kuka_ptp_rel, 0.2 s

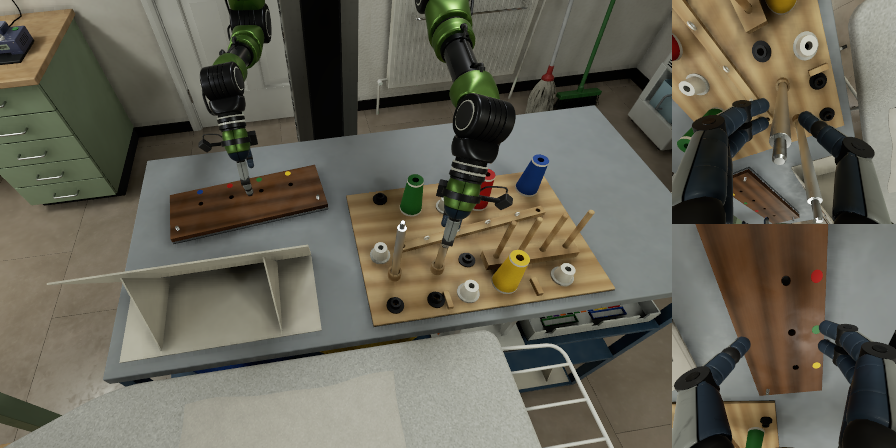R joints 14 -8 111 10 -65 165, 474 -301 94, 0 0 -100, -100 0 0, 76, tips 0 -47 145, 12 46 147, -12 46 147. L joints -8 53 32 21 -49 147, 796 89 160, 0 0 -100, 84 -54 0, 32, tips 0 25 145, 12 -24 147, -12 -24 147. Torso joints 768. Base. Camera 1207 -209 813, -59 10 -80, 21 98 -4

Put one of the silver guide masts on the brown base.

R: GRIP(75.7)
L: PTP_REL {A1 0.00, A2 -0.02, A3 0.05, A4 -0.01, A5 -0.02, A6 0.01}
L: GRIP(24.0)
L: SET_thumb({thumb_x 0.0, thumb_y -2.2, thumb_z 0.0})
L: SET_index({index_x 0.0, index_y 4.1, index_z 0.0})
L: SET_middle({middle_x 0.0, middle_y 4.1, middle_z 0.0})
